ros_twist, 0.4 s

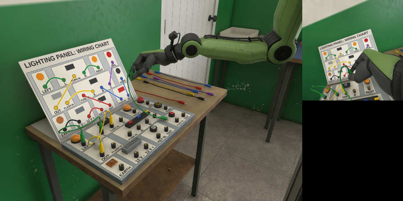R 551 -207 1024, 62 49 -61, 63 -77 2, 1, tips 15 35 125, 16 57 126, 7 45 62, -10 43 56. Camera 429 564 1332, 7 -88 -47, -100 -8 1

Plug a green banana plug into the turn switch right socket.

twist: {linear: {x: 0.073, y: 0.030, z: -0.106}, angular: {x: 0.00, y: 0.00, z: 0.03}}
gripper: {position: 0.000}
thumb: {thumb_x: 0.003, thumb_y: 0.009, thumb_z: -0.003}
index: {index_x: 0.004, index_y: -0.009, index_z: -0.005}
middle: {middle_x: 0.000, middle_y: 0.000, middle_z: 0.003}
ring: {ring_x: 0.000, ring_y: 0.000, ring_z: 0.000}
